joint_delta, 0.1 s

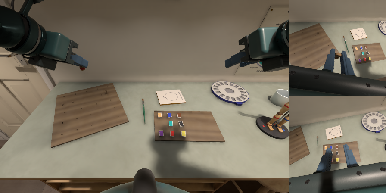R joints 99 68 -63 134 78 -91 58, 427 -244 392, 70 6 -71, 9 -100 0, 31. L joints 78 55 -44 129 72 -92 46, 452 182 380, 67 -24 -70, -34 -94 0, 16. Torso joints 412. Base. Head 0 41. Camera 113 0 548, 75 0 -66, 0 -100 0

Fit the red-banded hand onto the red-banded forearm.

R500502500500501501499500 L501498499500500498501485 B498475498
